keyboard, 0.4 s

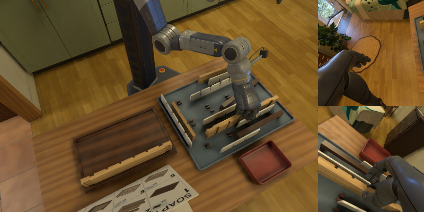R 276 667 368, 0 100 0, 44 0 -90, 25, tips 15 27 124, 24 67 126, 7 66 125, -10 40 66, -21 39 59. L 394 493 789, 0 100 0, -83 0 55, 96, tips 15 12 123, 21 -106 124, 4 -106 125, -13 -107 122, -28 -104 102. Base. Camera 759, -4 86 51, 100 5 0

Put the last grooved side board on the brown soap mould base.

R> a45 f12 s25 q1 L> a1
